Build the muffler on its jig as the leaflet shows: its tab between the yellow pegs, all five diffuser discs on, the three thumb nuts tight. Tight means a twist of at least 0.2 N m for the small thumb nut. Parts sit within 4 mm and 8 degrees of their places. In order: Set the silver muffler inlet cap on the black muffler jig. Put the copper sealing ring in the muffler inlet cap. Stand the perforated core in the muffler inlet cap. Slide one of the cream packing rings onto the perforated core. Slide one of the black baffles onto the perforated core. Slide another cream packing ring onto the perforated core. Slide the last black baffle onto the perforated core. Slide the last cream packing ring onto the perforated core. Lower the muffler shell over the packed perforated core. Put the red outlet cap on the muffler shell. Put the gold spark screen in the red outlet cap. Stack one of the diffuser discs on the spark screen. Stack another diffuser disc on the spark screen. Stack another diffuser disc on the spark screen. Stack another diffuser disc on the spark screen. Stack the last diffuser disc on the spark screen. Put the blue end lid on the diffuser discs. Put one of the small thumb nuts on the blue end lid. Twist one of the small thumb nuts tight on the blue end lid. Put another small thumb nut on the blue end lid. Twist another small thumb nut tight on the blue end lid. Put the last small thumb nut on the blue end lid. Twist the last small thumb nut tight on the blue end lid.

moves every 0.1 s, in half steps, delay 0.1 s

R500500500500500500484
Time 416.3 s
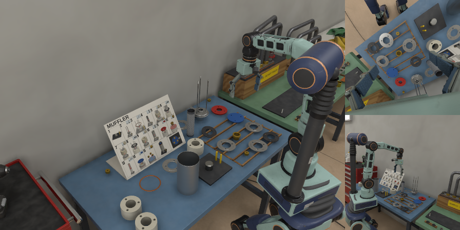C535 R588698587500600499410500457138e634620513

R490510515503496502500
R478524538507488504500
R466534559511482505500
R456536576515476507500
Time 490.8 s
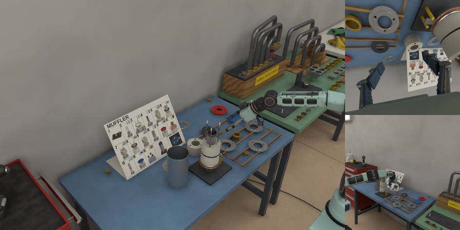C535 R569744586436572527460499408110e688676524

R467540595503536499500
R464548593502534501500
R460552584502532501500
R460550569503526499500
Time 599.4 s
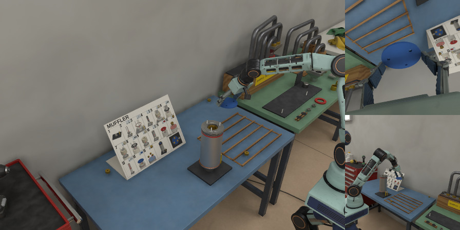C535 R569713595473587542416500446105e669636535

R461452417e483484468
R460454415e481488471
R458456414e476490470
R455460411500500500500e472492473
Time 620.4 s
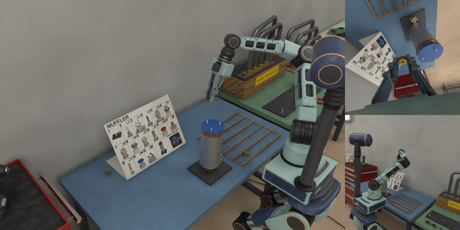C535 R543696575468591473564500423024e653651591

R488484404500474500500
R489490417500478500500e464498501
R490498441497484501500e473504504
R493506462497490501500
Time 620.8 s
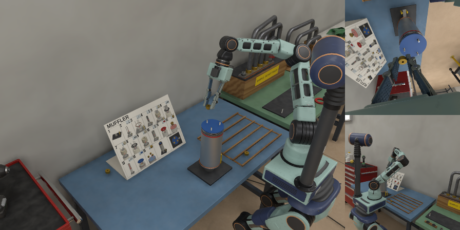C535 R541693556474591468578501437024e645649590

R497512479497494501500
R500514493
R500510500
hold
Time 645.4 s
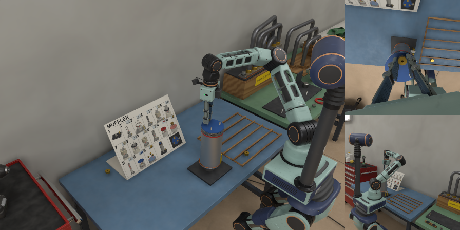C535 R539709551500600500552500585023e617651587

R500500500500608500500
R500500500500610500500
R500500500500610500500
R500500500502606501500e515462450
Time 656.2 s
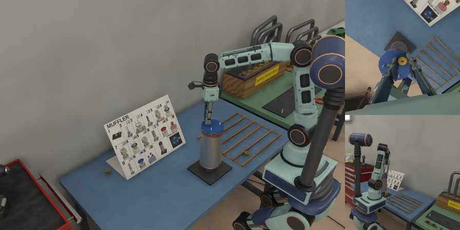C535 R538709551500600500487500599030e624624538

hold
R502500501500484500500
R502500501500444500500
R500500500501412498500
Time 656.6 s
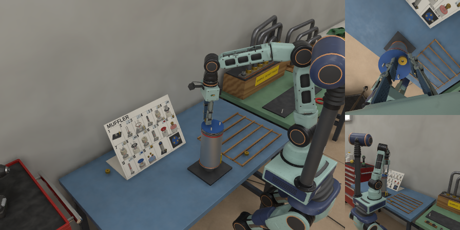C535 R539709551500600500477500597033e625624538

R500500500501398498500
R500500500501396498500
R500500500501398498500
R500500500500396500500e502504516
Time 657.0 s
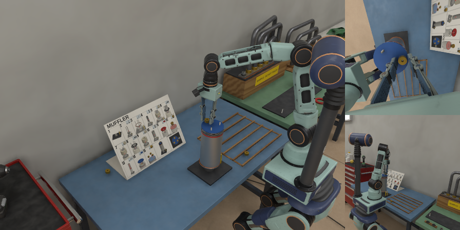C535 R539709551500600501416500554033e625624539

R500502500500398500500
R502502501501396498500
R498500499501396498500
R499500502499396497500
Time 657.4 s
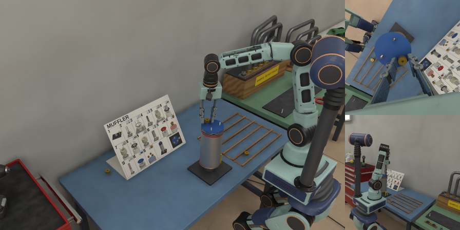C535 R539709550500600501402500479033e625625542

R502500501499398497500
R500500500500398500500e504504524
R500500500500398500500
R502500501501398498500
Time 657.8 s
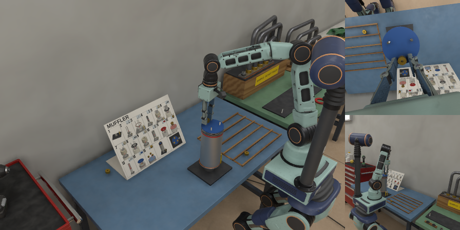C535 R538709551500600500446500416033e625625546

R499500497501396498500
R498500499500414500500e499510531
R499500502500454500500
R502500501500486500500
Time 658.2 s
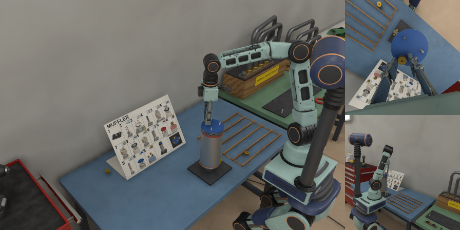C535 R538709551500600500511500401033e626627552

R501500498
hold
R500500500500500500480
R500500500
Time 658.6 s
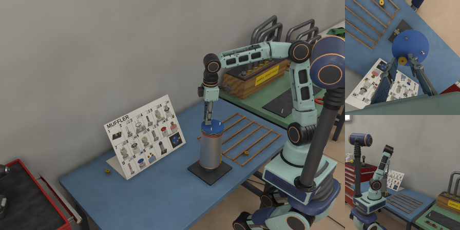C535 R539709551500600500513500401033e626627553

hold
hold
hold
hold
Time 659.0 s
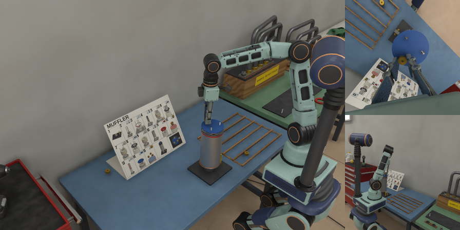C535 R539709551500600500513500401024e626627553

R500500500500514500500
R500500500500550500500
R500500500500578500500
R500500500499586502500
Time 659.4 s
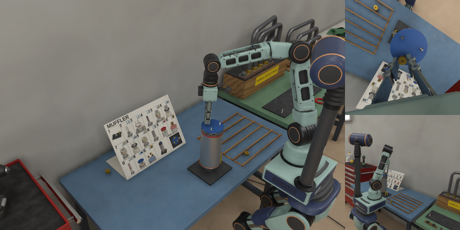C535 R539709551500600501488501401024e626627551

R500500500499588502500
R500500500499588502500
R500500500499590502500
R500500500499588502500
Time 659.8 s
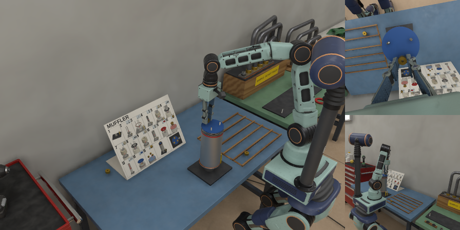C535 R539709551500600501429501430024e625625545

R500500500499574502500
R500500500499542502500
hold
hold
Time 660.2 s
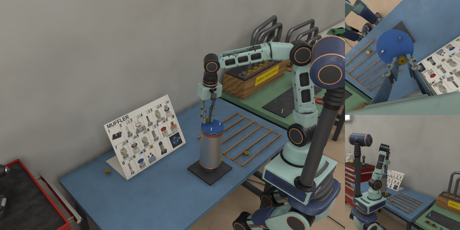C535 R539709551500600500406500465024e625625543

R500500500500546500500e502500501
R500500500499590502500
R500500500499604502500
R500500500499606502500
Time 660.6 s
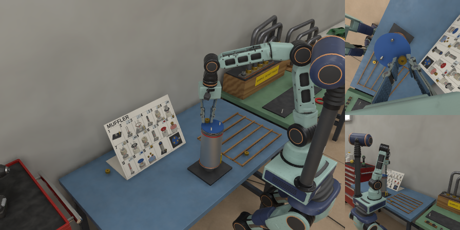C535 R539709551500600500400500507024e625625542

R500500500500606500500
R500500500500602500500
R500498500502564501500
R500498500502524501500
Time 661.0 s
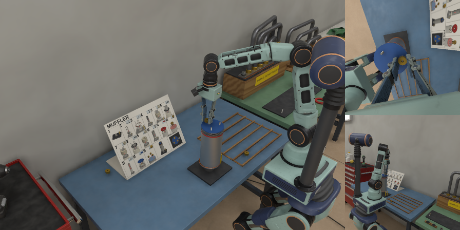C535 R538709551500600500430500572024e624624540

hold
hold
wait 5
R502496501500502500519
hold
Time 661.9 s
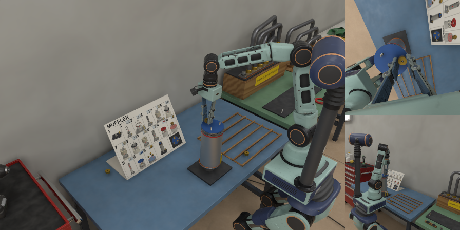C535 R538709551500600500434500575023e624624539

R500496500
R500494500
R498472503
R493450510500498500500
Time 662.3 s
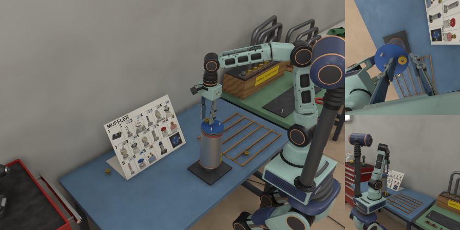C535 R539708551500600500434500575043e625624539

R484452528501494498500
R472468546503488495500
R463500562507480493500e449526557
R457528570510474492500
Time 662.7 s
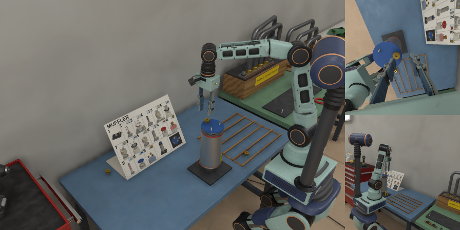C535 R535699557502600502431500572043e621626543

R462542566510474492500
R467542555509478494500
R477532540507486497500
R485522526506492499500
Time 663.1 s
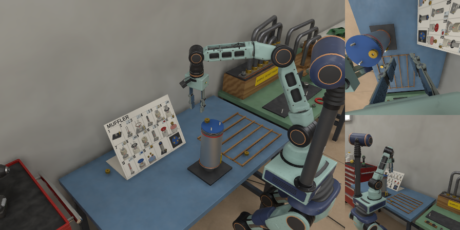C535 R527706570507599509419500558043e610633553

R492510512503496499500
hold
hold
hold
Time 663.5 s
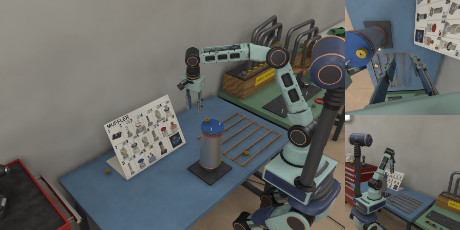C535 R525709574508599511416500555043e607635555

hold
R500502500
hold
R500502500
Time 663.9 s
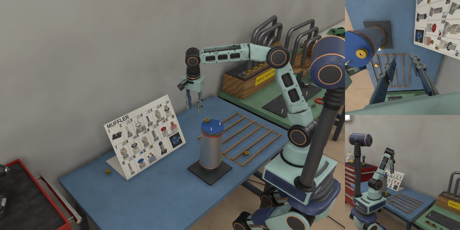C535 R525709574507599511416500555043e607634555

hold
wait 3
B499503500
B499506500
B499508500
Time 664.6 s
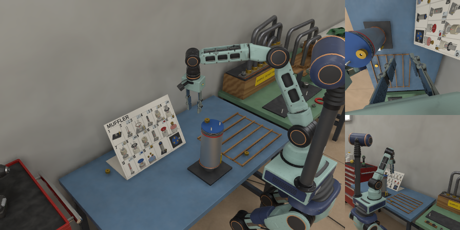C535 R525709573507599511416500555043e607634555

B498511500
B498514500
B498516500
B498519500
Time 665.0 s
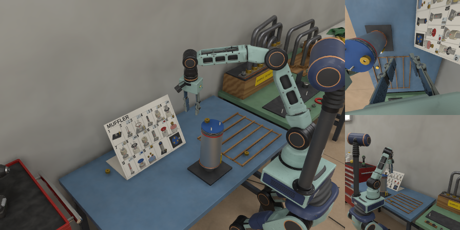C535 R521709569507599511416500555043e604634551

B497522500
B497524500
B497525500
B497528499
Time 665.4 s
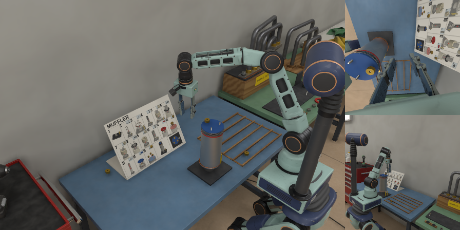C535 R515709562507599511416500555043e598634544

B496530499
B496531500
B496533500
B496534500
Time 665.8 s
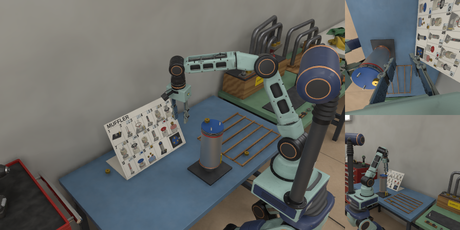C535 R506709551507599511416500555043e589634534

B495536500
B495537500
B495538500
B495539500
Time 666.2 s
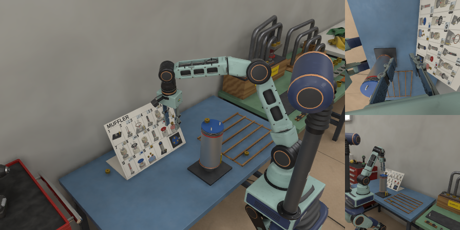C535 R496709539507599511417500555043e579634522

B495539500
B495540499
B495539499
B495539500
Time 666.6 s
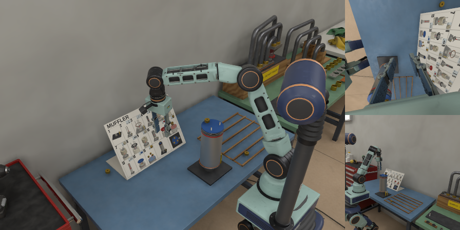C535 R485709526507599511417500555043e568634509

B495538500
B495538500
B495538500
B496537500
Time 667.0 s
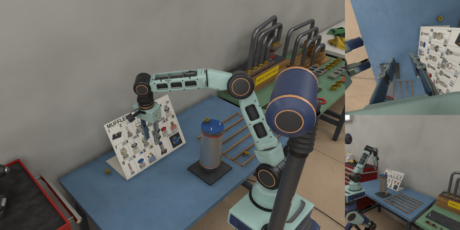C535 R474709513507599511417500555043e557634495

B496535500
B496534500
B496533500
B496532499
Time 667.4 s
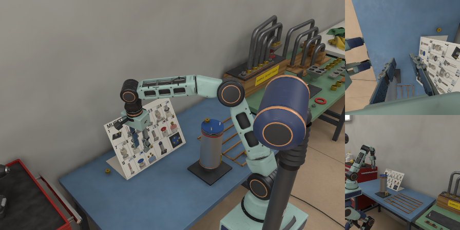C535 R464709501507599511417500555043e547634483

B496530499
B496527500
B497525500
B497522500
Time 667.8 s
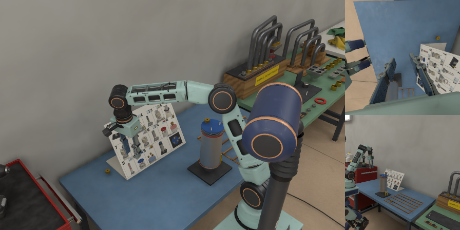C535 R455709491507599511417500555043e538634473

B498520500
B498518500
B498516500
B498513500
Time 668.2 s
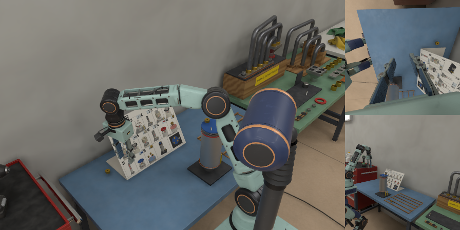C535 R450709485507599511417500555043e532634466

B499510500
B499507500
B499505500
hold
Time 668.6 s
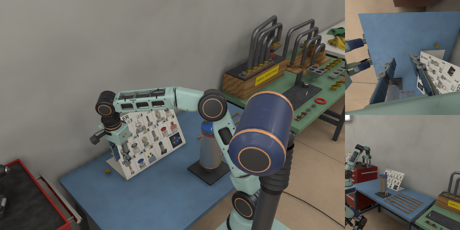C535 R447709481507599511417500555043e529634463

hold
hold
hold
hold
R486522522503494499500
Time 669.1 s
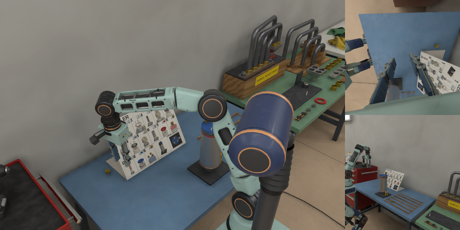C535 R447709481507599511417500555043e529634462

R470544547505488496500
R458558566506482494500
R453560572509478497500
R450560575512476496500
